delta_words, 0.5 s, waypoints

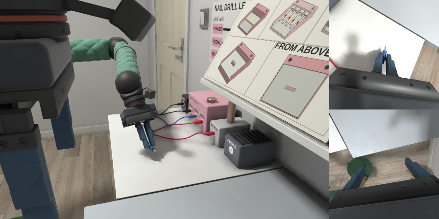R -106 132 184, 0 100 0, 25 0 -97, 110. L -52 361 626, 33 79 -52, -84 0 -54, 11. Base. Camera 411, 0 37 93, 100 1 0

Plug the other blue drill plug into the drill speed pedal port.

R down 1 near 1 L right 87 up 24 near 24 tipaway 1 ccw 32 tipleft 1 close 10 B500500500
